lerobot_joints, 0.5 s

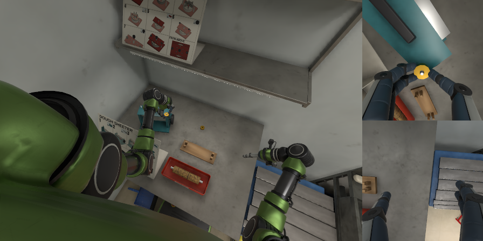R joints 12 6 97 41 -106 75, 518 -240 1029, 17 0 -98, 17 -98 3, 126, tips 0 -75 146, 12 74 147, -12 74 147. L joints 23 12 87 31 -73 129, 570 365 1019, 0 0 -100, 89 -45 0, 20, tips 0 19 144, 12 -20 146, -12 -16 146. Torso joints 842. Base. Head 26 57. Camera 97 29 1834, 49 24 -84, 44 -90 0
{"right_j1.pos": 12.3, "right_j2.pos": 5.8, "right_j3.pos": 96.8, "right_j4.pos": 40.5, "right_j5.pos": -106.0, "right_j6.pos": 74.5, "right_grip.pos": 100, "right_thumb_x.pos": 0.0, "right_thumb_y.pos": -74.9, "right_thumb_z.pos": 145.6, "right_index_x.pos": 11.5, "right_index_y.pos": 73.6, "right_index_z.pos": 146.7, "right_middle_x.pos": -11.5, "right_middle_y.pos": 73.6, "right_middle_z.pos": 146.7, "left_j1.pos": 22.6, "left_j2.pos": 12.3, "left_j3.pos": 86.9, "left_j4.pos": 30.7, "left_j5.pos": -73.2, "left_j6.pos": 128.8, "left_grip.pos": 16, "left_thumb_x.pos": 0.0, "left_thumb_y.pos": 19.1, "left_thumb_z.pos": 144.3, "left_index_x.pos": 11.5, "left_index_y.pos": -20.5, "left_index_z.pos": 146.4, "left_middle_x.pos": -11.5, "left_middle_y.pos": -16.0, "left_middle_z.pos": 145.8, "t1.pos": 841.8, "forward.pos": 0.0, "left.pos": 0.0, "turn_left.pos": 0.0, "pan.pos": 25.8, "tilt.pos": 57.2}

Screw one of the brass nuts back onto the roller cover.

{"right_j1.pos": 12.3, "right_j2.pos": 5.8, "right_j3.pos": 96.8, "right_j4.pos": 40.5, "right_j5.pos": -106.0, "right_j6.pos": 74.5, "right_grip.pos": 100, "right_thumb_x.pos": 0.0, "right_thumb_y.pos": -74.8, "right_thumb_z.pos": 145.6, "right_index_x.pos": 11.5, "right_index_y.pos": 73.6, "right_index_z.pos": 146.8, "right_middle_x.pos": -11.5, "right_middle_y.pos": 73.6, "right_middle_z.pos": 146.8, "left_j1.pos": 22.8, "left_j2.pos": 12.5, "left_j3.pos": 86.9, "left_j4.pos": 30.9, "left_j5.pos": -73.4, "left_j6.pos": 128.3, "left_grip.pos": 33, "left_thumb_x.pos": 0.0, "left_thumb_y.pos": 31.3, "left_thumb_z.pos": 144.7, "left_index_x.pos": 11.5, "left_index_y.pos": -30.0, "left_index_z.pos": 146.7, "left_middle_x.pos": -11.5, "left_middle_y.pos": -29.7, "left_middle_z.pos": 146.1, "t1.pos": 841.8, "forward.pos": 0.2, "left.pos": 0.0, "turn_left.pos": 0.0, "pan.pos": 25.6, "tilt.pos": 57.2}
